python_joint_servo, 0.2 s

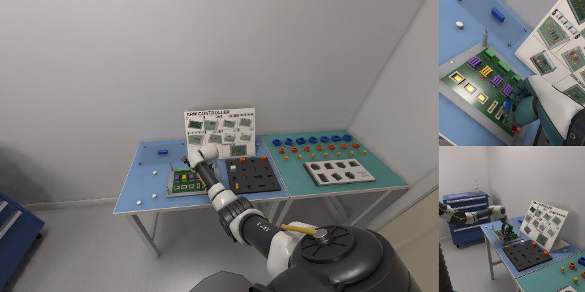R joints 35 9 56 5 -69 18, 577 -322 49, -22 16 -96, 90 -35 -26, 16, tips 15 25 124, 15 68 126, 6 43 74, -10 40 66, -21 39 60. Torso joints 390. Base. Head -36 40. Camera 68 -54 761, 61 -45 -65, -59 -81 1
arm.servo_j([0.614, 0.163, 0.973, 0.080, -1.196, 0.316])
arm.gripper.move(0.016)
arm.move_thumb(0.015, 0.025, 0.124)
arm.move_index(0.015, 0.068, 0.126)
arm.move_middle(0.006, 0.043, 0.074)
arm.move_ring(-0.010, 0.040, 0.066)
arm.move_little(-0.021, 0.039, 0.060)
torso.move(0.390)
base.move(0.000, 0.000, 0.000)
head.move(-0.627, 0.697)

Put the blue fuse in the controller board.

arm.servo_j([0.615, 0.162, 0.960, 0.076, -1.177, 0.316])
arm.move_middle(0.006, 0.044, 0.074)
arm.move_little(-0.021, 0.040, 0.059)
